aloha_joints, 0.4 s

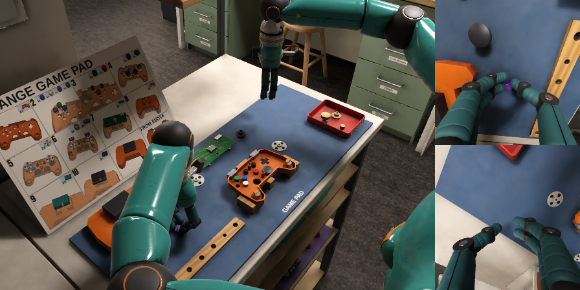R joints 126 64 -93 66 -72 90 79, 629 -285 102, 0 0 -100, -61 79 0, 19, tips 0 -19 146, 12 18 147, -12 17 147. L joints 111 60 -75 94 -85 89 -120, 550 160 27, 2 1 -100, -100 -3 -2, 6, tips 0 14 146, 12 -7 146, -12 -11 147. Torso joints 380. Base. Camera 147 525 720, 47 -58 -66, -78 -63 0
[1.944, 1.056, -1.310, 1.643, -1.488, 1.551, -2.093, 0.05, 0.000, 0.014, 0.146, 0.012, -0.007, 0.146, -0.012, -0.011, 0.147, 2.205, 1.120, -1.623, 1.146, -1.249, 1.577, 1.387, 0.15, 0.000, -0.019, 0.146, 0.012, 0.018, 0.147, -0.012, 0.017, 0.147, 0.380, 0.000, 0.000, 0.000]

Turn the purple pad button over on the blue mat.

[1.946, 1.056, -1.308, 1.642, -1.485, 1.554, -2.093, 0.00, 0.000, 0.009, 0.144, 0.012, -0.005, 0.145, -0.012, -0.006, 0.145, 2.205, 1.120, -1.623, 1.147, -1.249, 1.577, 1.387, 0.16, 0.000, -0.019, 0.146, 0.012, 0.018, 0.147, -0.012, 0.017, 0.147, 0.380, 0.000, 0.000, 0.000]
